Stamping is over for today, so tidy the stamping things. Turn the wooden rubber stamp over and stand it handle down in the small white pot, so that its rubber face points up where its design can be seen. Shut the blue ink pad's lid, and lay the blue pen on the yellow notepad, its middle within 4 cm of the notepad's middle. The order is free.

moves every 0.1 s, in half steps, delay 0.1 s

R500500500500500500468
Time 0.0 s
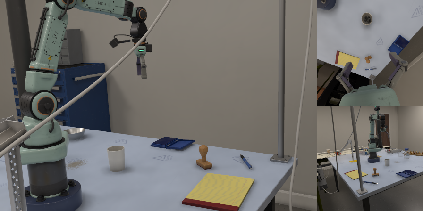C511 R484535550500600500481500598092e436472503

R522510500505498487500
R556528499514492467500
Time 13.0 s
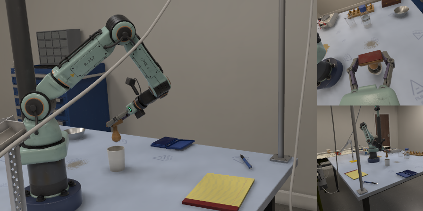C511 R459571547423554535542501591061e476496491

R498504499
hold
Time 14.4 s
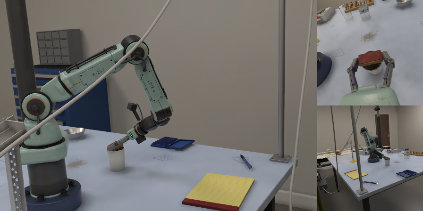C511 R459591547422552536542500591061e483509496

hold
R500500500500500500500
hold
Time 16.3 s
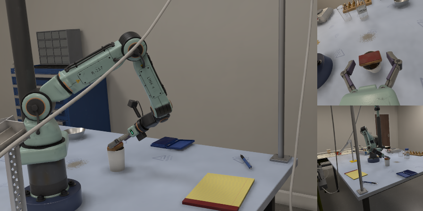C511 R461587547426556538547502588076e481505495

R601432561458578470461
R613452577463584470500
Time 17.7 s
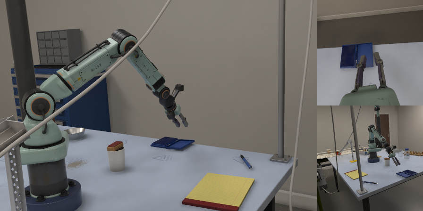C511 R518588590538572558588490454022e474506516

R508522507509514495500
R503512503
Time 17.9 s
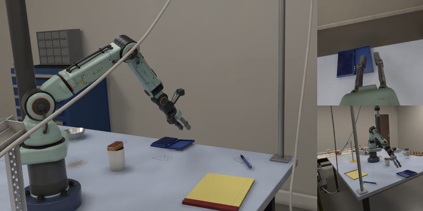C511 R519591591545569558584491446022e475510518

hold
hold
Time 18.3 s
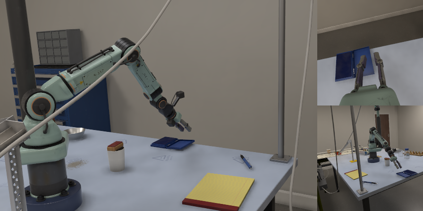C511 R520592592547567558582491444022e476511519

R504526506
R507548514
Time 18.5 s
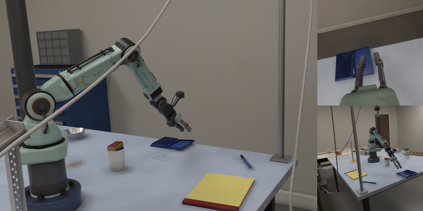C511 R520593592547567557582491444022e476511519

R510566517
R510568517502498501500
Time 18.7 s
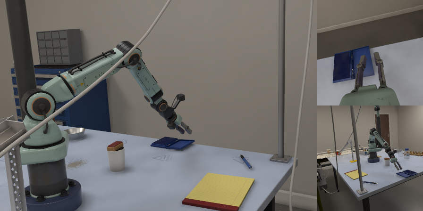C511 R520596593547567557582491444022e476514520

R507560514
R505546509e502540516
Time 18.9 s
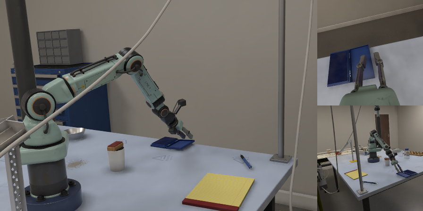C511 R521602594547567558582491444022e477519522

R503530503
hold
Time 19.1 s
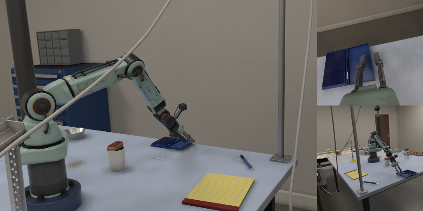C511 R522605595546567558583491444022e478523523

R500506500
hold
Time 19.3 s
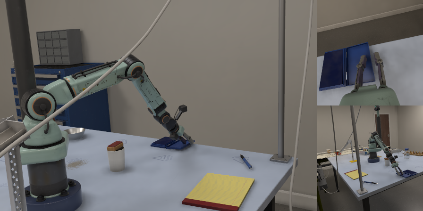C511 R522607595546567558583491444022e478524524

hold
R500500500500500500478
hold
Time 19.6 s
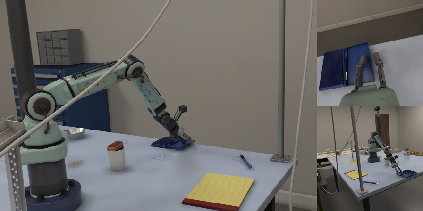C511 R522607595546567558583491444022e478524524

hold
hold
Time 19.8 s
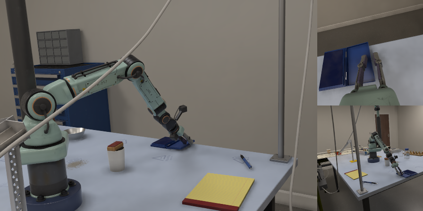C511 R522607595546567558583491444011e478524524

hold
hold
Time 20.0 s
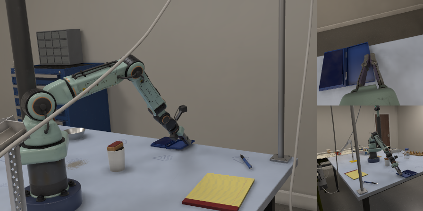C511 R522607595546567558583491444001e478524524

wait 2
R493482506480502475500
R485464511461502447500
R475448518445500423500
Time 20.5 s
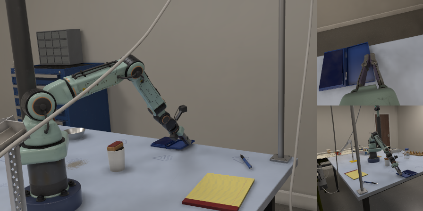C511 R522606595548567557582489444001e477524524

R469442522438500414500
R463444526438500410500
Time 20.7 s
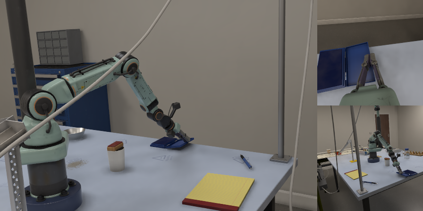C511 R520603596559564549578468447001e472521531

R457448532436500407500
R451458536436500407500
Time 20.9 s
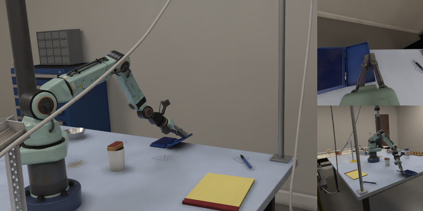C511 R518599598573556539568443454001e464521538

R446466538436500407500
R443478539436500407500
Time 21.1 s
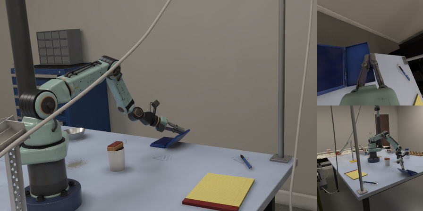C511 R515596600585542531551421466001e456526546

R441486539439500410500
R454492529454500434500
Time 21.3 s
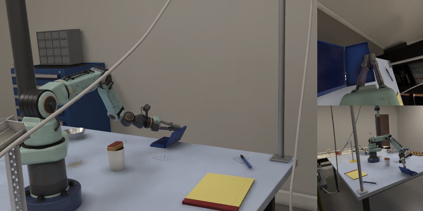C511 R511594603593525526530407480001e447536552

R469496518
hold
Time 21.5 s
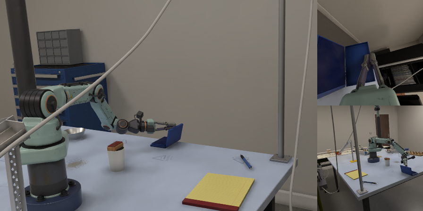C511 R507593606597507523509401494001e439548555

hold
R497500501
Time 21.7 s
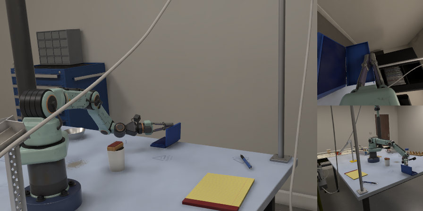C511 R505593607597502523503400499001e436552555

hold
R500500500501500498520
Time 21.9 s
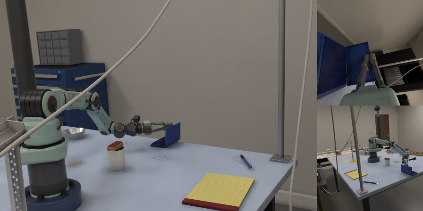C511 R505593607597502523502400499001e436552555

R500500500
hold
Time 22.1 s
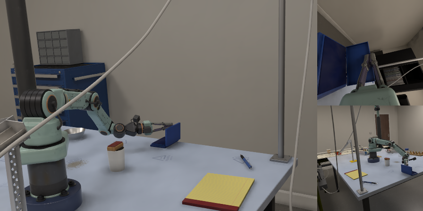C511 R505593607597502523502400499003e436553555

hold
R500500500502500505500
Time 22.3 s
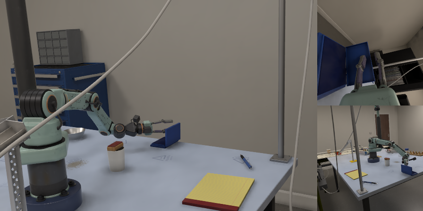C511 R505593607597501523501400499026e436553555

R500496500514506523500
R501492498529512546500
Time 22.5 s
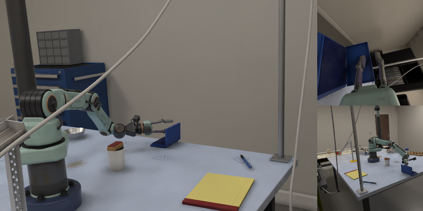C511 R505593607597501523502400499026e436553555

R504490500538518565500
R506492500543522576500
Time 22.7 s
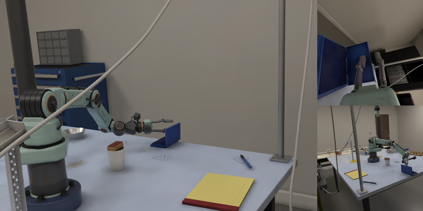C511 R505593607597508521510401494026e437549555

R509494499541522579500
R506496500538522580500
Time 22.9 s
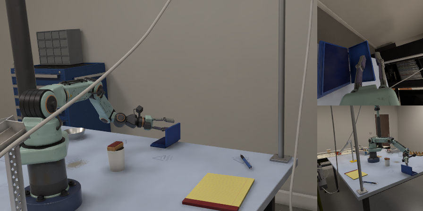C511 R506592606595525517528406482026e441540555

R504496502536520582500
R496498505531518577500
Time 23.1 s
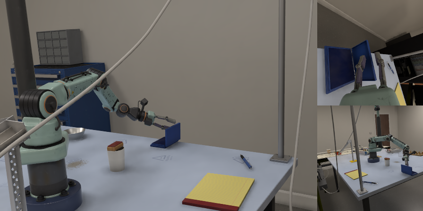C511 R506592606589543515546416470026e446533552

R476504516521512558500
R454514529
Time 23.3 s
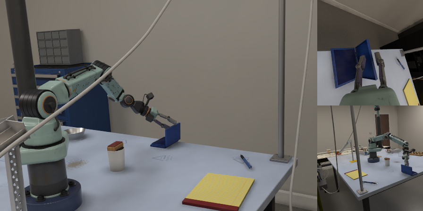C511 R506592606579560515560431461026e451528549

R442526537
R437544539501500507500
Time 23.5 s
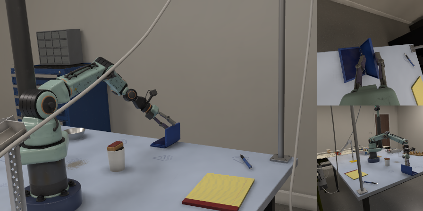C511 R504592608571568516567441456027e452526548

R444560531
R456568523
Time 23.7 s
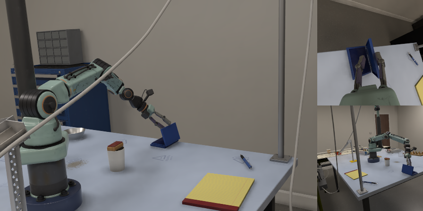C511 R499593611570570517568442455027e449528550

R465550516
R473538508
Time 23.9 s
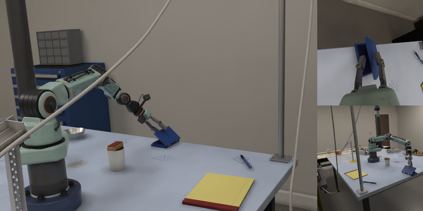C511 R495599613569571517569443456026e446533552

R481528505
R485518505
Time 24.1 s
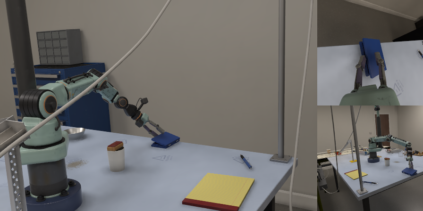C511 R493602614569571517569443456026e444536553

R486510507
R483504510
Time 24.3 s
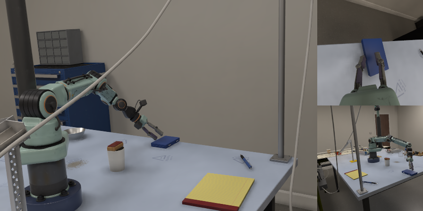C511 R492604614569570517569443456026e443537554

hold
R491500505
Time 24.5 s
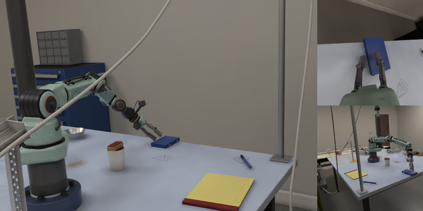C511 R490604615569571517569443456026e442538554

hold
hold
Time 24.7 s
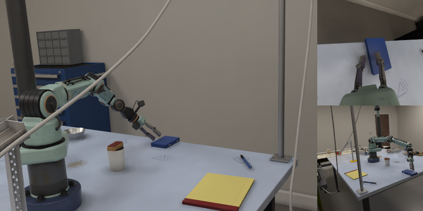C511 R490604616569570517569443456026e441539554

hold
R535462493507498505516
